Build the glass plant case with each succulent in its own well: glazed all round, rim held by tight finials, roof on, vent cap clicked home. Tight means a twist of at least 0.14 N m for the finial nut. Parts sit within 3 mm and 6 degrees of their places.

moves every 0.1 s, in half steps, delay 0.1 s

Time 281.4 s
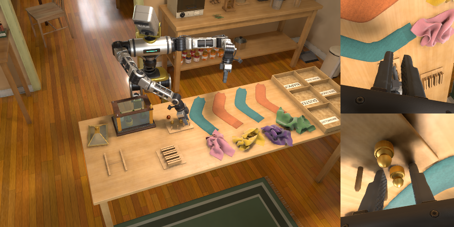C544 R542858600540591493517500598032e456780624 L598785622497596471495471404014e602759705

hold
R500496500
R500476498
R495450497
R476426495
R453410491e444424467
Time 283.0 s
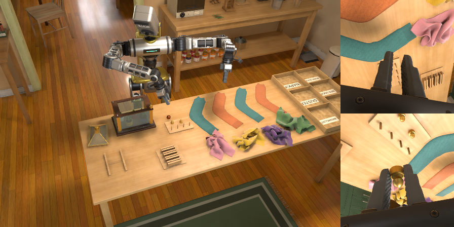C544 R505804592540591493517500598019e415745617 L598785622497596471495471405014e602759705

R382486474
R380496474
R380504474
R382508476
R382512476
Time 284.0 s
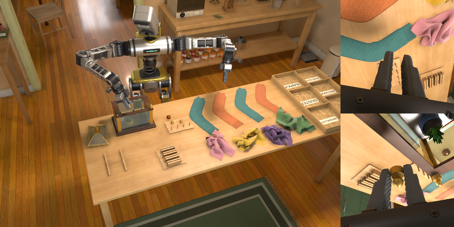C544 R444806578540591493517500599019e371753633 L598785622497596471495471404014e602759705

R425536483
R459538490
R487524497
R496508499
R500500500
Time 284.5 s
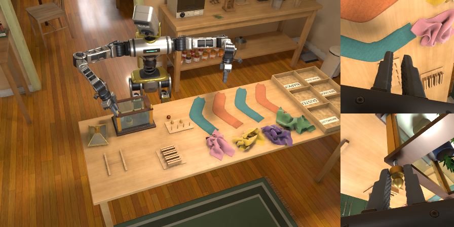C544 R427814574540591493517500599019e365759638 L598785622497596471495471404014e602759705

hold
R500502500
R500508500
R500514500
R500516500
R500514500
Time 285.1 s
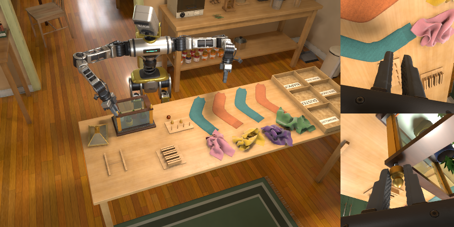C544 R427816574540592493517500598019e365759638 L598785622497596471495471404014e602759705

R500508500
hold
hold
R500500498
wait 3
R500500500
hold
hold
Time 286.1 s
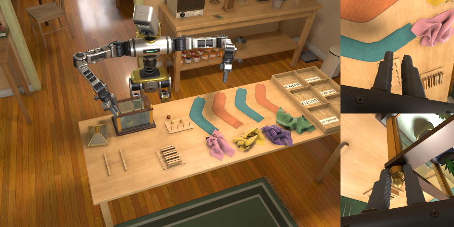C544 R427817575540591493517500599019e365760638 L598785622497596471495471404014e602759705

hold
R500500500500500500514
hold
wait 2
R500494500
R502474500
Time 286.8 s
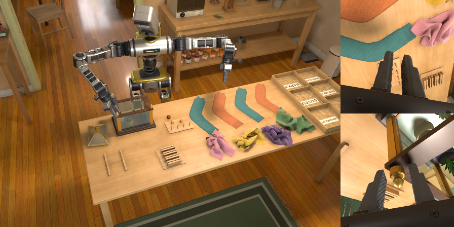C544 R427817575540592493517500599033e365760638 L598785622497596471495471404014e602759705

R511452502
R541440510501500506500
R574442519502500510500
R599452524503500514500
R608464528503500514500e566456455
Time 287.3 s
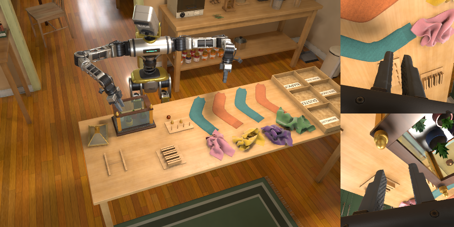C544 R437805577536593494517500598033e368755635 L598785622497596471495471404014e602759705

R612472529503500516500e578454455
R612480529503500516500e589458457
R614490529503500516500
R614498529503500514500
R615510531503500514500
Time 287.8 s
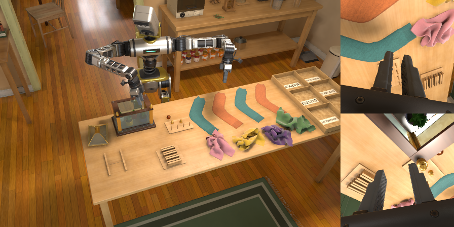C544 R464799584523597497518499598033e390744624 L598785622497596471495471404014e602759705

R611526530501500514500
R602550528501500514500
R591572524502500512500
R576590519502500510500e592534489
R563600515501500506500e580540493
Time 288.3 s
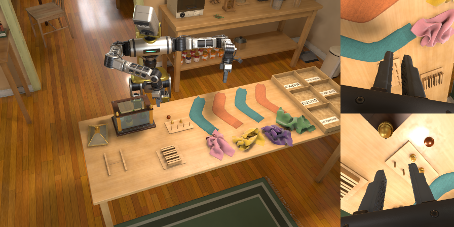C544 R494811593509600499518499598033e420745617 L598785622497596471495471404014e602759705

R556606515501500506500e575554496
R556608515501500506500
R556606515499500506500
R552600512499500506500
R541580510499498506500
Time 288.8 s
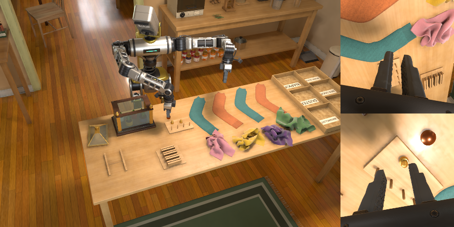C544 R510839597502600500518499598033e441760617 L598785622497596471495471404014e602759705

R528556506
R513528503500500500500
hold
hold
hold
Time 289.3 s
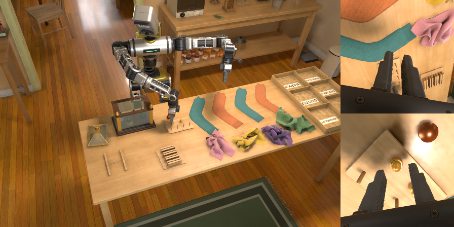C544 R515849598500600501517499598033e451769620 L598785622497596471495471404014e602759705

hold
R500504500
R500522498
R500540500
R502544500
R502538500
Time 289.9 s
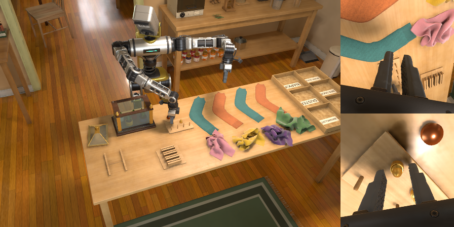C544 R515855598500600501517499598033e452772621 L598785622497596471495471404014e602759705

R500522500
hold
hold
hold
R500500498500500500467
hold
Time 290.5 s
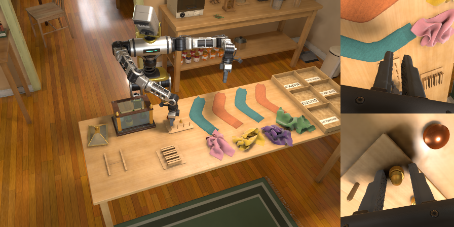C544 R515858598500600501517499598033e453776622 L598785622497596471495471404014e602759705

hold
R500500502
R500496502
R498476500
R494450499
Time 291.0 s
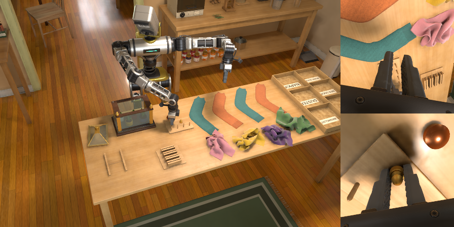C544 R515858598500600501517499598019e453776622 L598785622497596471495471404014e602759705

R480426500
R462410504
R446400503
R440398505
R438398507e432420496
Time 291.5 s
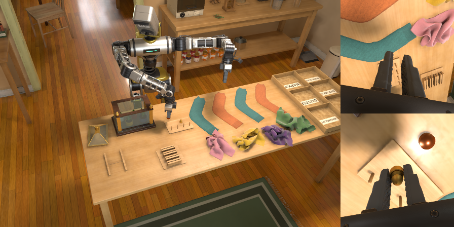C544 R508839598500600500517500598019e442761617 L598785622497596471495471404014e602759705

R438398507e435424503
R436398505e430438507
R432402506e425444512
R418416507e417452515
R406432508
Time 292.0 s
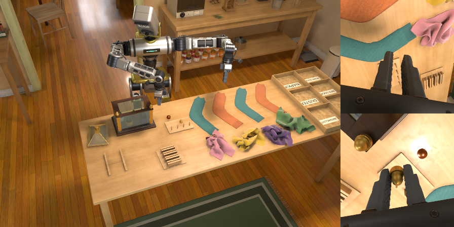C544 R491812600501600500517500598019e422742618 L598785622497596471495471404014e602759705

R393454508
R386472510
R382490511
R380500511
R379510509
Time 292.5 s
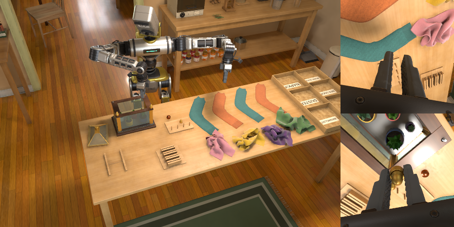C544 R463801602501600500517500598019e394738624 L598785622497596471495471404014e602759705

R379518509e402524551
R383524508e408528558
R386530510
R388536509
R396538510
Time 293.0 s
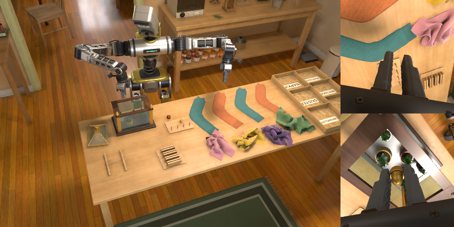C544 R432806605501600500517500598019e368746638 L598785622497596471495471404014e602759705

R428542507
R460540504
R486524501
R496508501
hold
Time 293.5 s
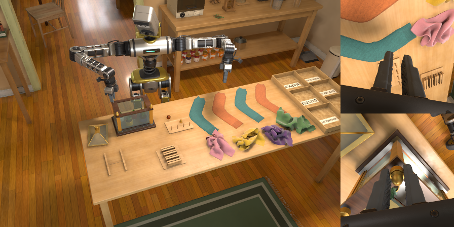C544 R415815606500600501517499598019e357755649 L598785622497596471495471404014e602759705

R500500500
hold
R502508498
R500516498
R500518498
R500514500
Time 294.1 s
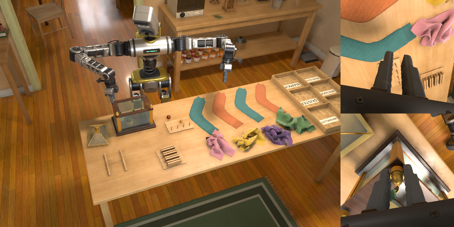C544 R415817606500600501517499598019e357755648 L598785622497596471495471404014e602759705

hold
R500506498
hold
hold
R500500498
hold
hold
hold
R500500500
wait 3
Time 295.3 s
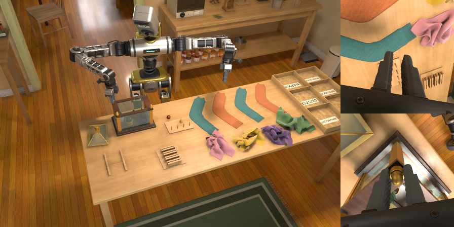C544 R415818606500600501517499598019e357756648 L598785622497596471495471404014e602759705

R500500500500500500515 L500500500500500500519
R500500500500500500510
hold
hold
hold
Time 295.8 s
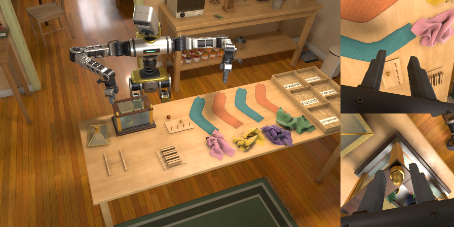C544 R415818606500600501517499598034e357756648 L598785622497596471495471404033e602759705

hold
R500494500 L496504499
R500474498 L480518494502506500500
R492450491500506498500 L463536487506510499500
R474430473496522493500 L441556482508516498500
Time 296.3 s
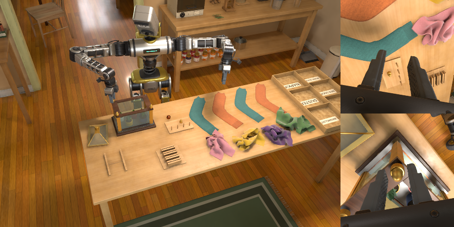C544 R415814606500600501518499598029e357755648 L595787621497596472492472404033e602760705

R451424453491536486500 L426570477508520498500
R434424438488548482500 L419576476510522498500
R426428430486554482500 L417576477510522498500
R425432426482554483500 L419576474510522498500
R428436429481552486500 L419576474510522498500e482500436
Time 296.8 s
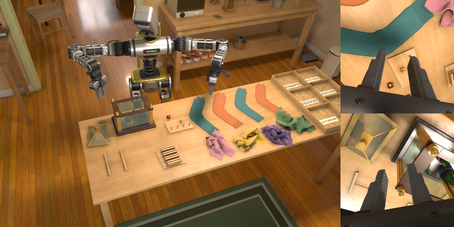C544 R400795591512599489554503584029e353756655 L576806615494598481474481405033e601761695

R441448445485542489500e498492509 L419576476509520496500
R457462460489530494500 L419576476507520496500
R479480480 L419576476507522496500
R494494493498504500500 L421576474509522496500
L421576474509522496500
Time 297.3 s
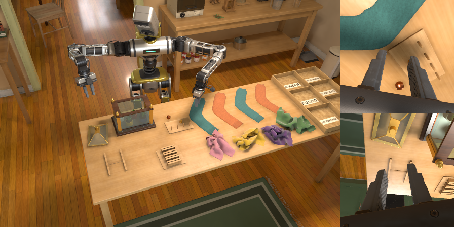C544 R389784580514596475575506566029e353755657 L554826608495599491455490411033e595763677

R500502500 L421576474507522494500
L421574476507522494500
L428568478507520494500
L443554483505516495500
L461538488504510497500
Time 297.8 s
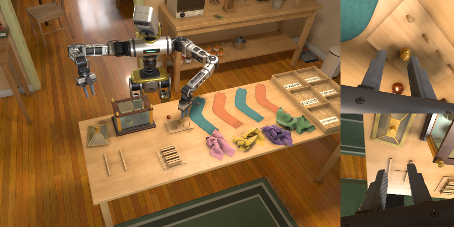C544 R389785580514596475575506566029e353755657 L534846602499600500439499421033e581771657

L480518492
hold
L500500500498500500500
hold
hold
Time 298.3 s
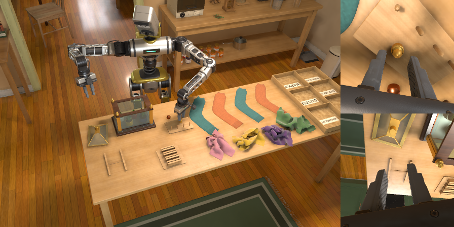C544 R389785580514596475575506566029e353755657 L530849601500600500436500423033e576774653

L502520500
L502542498e491512494
L502548498e488514492
L502536498e493516497
L500520502
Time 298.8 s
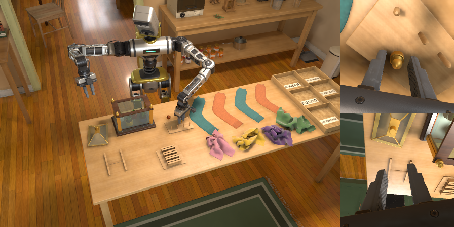C544 R389784580514596475575506566029e353755657 L531856600500600500436500423033e574776652

hold
L500500500
hold
L500500500500500500467
hold
hold
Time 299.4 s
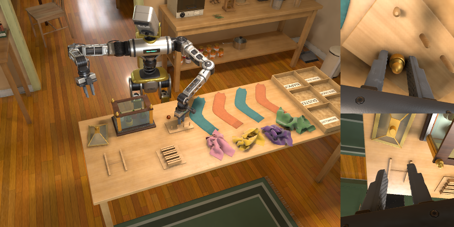C544 R389785580514596475575506566029e353755657 L531859600500600500436500423019e574778652

hold
L500496500
L500474500
L494446501
L475420509
L455404518
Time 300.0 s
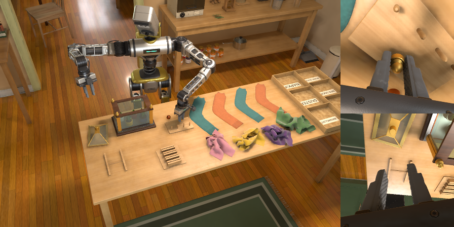C544 R389785580514596475575506566029e353755657 L530851601500600500436500423019e575775652

L441398523e489448488
L432398527e481442486
L423406531
L413418535
L402434537
